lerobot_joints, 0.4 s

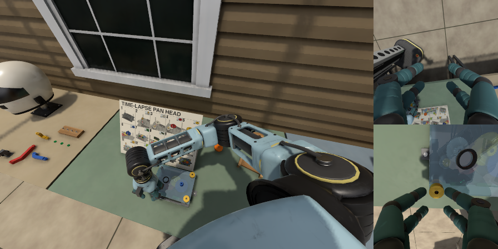R joints 59 21 -88 105 -115 85 36, 331 12 87, -10 8 -99, -66 -75 1, 29, tips 19 -23 131, 19 22 131, -19 22 131, -19 -21 131. L joints 96 120 -68 126 -75 113 44, 236 472 371, 0 0 -100, 82 57 0, 40, tips 19 28 131, 19 -28 131, -19 -28 131, -19 27 131. Torso joints 797. Base. Head -30 48. Camera 120 -37 676, 58 -34 -74, -50 -87 0
{"right_j1.pos": 58.7, "right_j2.pos": 20.7, "right_j3.pos": -88.2, "right_j4.pos": 105.3, "right_j5.pos": -114.8, "right_j6.pos": 84.7, "right_j7.pos": 35.9, "right_grip.pos": 26, "right_thumb_x.pos": 19.0, "right_thumb_y.pos": -22.7, "right_thumb_z.pos": 131.1, "right_index_x.pos": 18.6, "right_index_y.pos": 22.3, "right_index_z.pos": 130.7, "right_middle_x.pos": -18.6, "right_middle_y.pos": 21.7, "right_middle_z.pos": 131.0, "right_ring_x.pos": -18.6, "right_ring_y.pos": -21.5, "right_ring_z.pos": 131.1, "left_j1.pos": 95.8, "left_j2.pos": 119.7, "left_j3.pos": -67.7, "left_j4.pos": 126.3, "left_j5.pos": -75.5, "left_j6.pos": 113.3, "left_j7.pos": 44.0, "left_grip.pos": 36, "left_thumb_x.pos": 18.6, "left_thumb_y.pos": 28.1, "left_thumb_z.pos": 131.1, "left_index_x.pos": 18.6, "left_index_y.pos": -28.1, "left_index_z.pos": 131.3, "left_middle_x.pos": -18.6, "left_middle_y.pos": -28.1, "left_middle_z.pos": 131.3, "left_ring_x.pos": -18.6, "left_ring_y.pos": 27.5, "left_ring_z.pos": 131.2, "t1.pos": 797.1, "forward.pos": 0.0, "left.pos": 0.0, "turn_left.pos": 0.0, "pan.pos": -30.0, "tilt.pos": 48.0}

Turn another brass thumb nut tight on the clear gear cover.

{"right_j1.pos": 66.2, "right_j2.pos": 18.4, "right_j3.pos": -95.2, "right_j4.pos": 103.3, "right_j5.pos": -108.1, "right_j6.pos": 86.1, "right_j7.pos": -20.3, "right_grip.pos": 26, "right_thumb_x.pos": 19.0, "right_thumb_y.pos": -22.4, "right_thumb_z.pos": 130.9, "right_index_x.pos": 18.6, "right_index_y.pos": 22.0, "right_index_z.pos": 130.6, "right_middle_x.pos": -18.6, "right_middle_y.pos": 22.1, "right_middle_z.pos": 131.2, "right_ring_x.pos": -18.6, "right_ring_y.pos": -21.9, "right_ring_z.pos": 131.3, "left_j1.pos": 95.8, "left_j2.pos": 119.7, "left_j3.pos": -67.7, "left_j4.pos": 126.3, "left_j5.pos": -75.5, "left_j6.pos": 113.3, "left_j7.pos": 44.0, "left_grip.pos": 36, "left_thumb_x.pos": 18.6, "left_thumb_y.pos": 27.8, "left_thumb_z.pos": 131.2, "left_index_x.pos": 18.6, "left_index_y.pos": -28.5, "left_index_z.pos": 131.3, "left_middle_x.pos": -18.6, "left_middle_y.pos": -28.5, "left_middle_z.pos": 131.3, "left_ring_x.pos": -18.6, "left_ring_y.pos": 28.6, "left_ring_z.pos": 131.3, "t1.pos": 797.1, "forward.pos": -0.1, "left.pos": -0.1, "turn_left.pos": 0.0, "pan.pos": -30.0, "tilt.pos": 48.0}
